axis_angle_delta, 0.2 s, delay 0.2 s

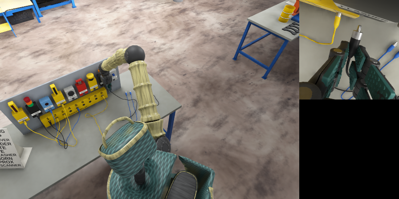R 710 -674 199, 3 -1 -100, -48 -88 0, 13. Base. Camera -99 238 1433, 27 -59 -76, -90 -43 1

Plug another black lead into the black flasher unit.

position: 0.6 -0.1 0.1; rotation: -0.47 -0.39 -0.79 0.2; gripper: 0.7
base: 0.0 0.0 0.0
